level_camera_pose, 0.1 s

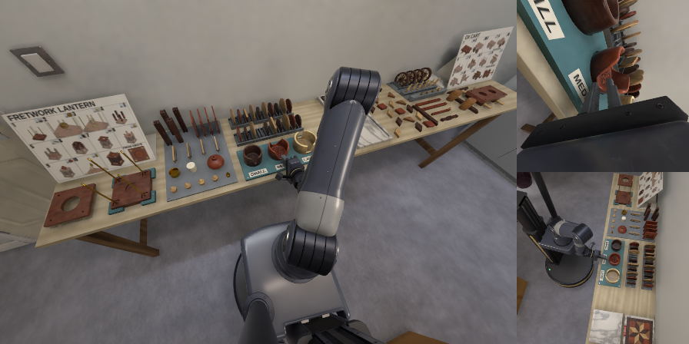R 118 643 481, -30 38 88, -12 -93 36, 16. Base. Head -12 57. Camera 1486, 0 84 54, 100 0 0
R529661370470538588488407536016 B500500500 E500500

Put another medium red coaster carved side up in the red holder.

R529657370471538588489407536024
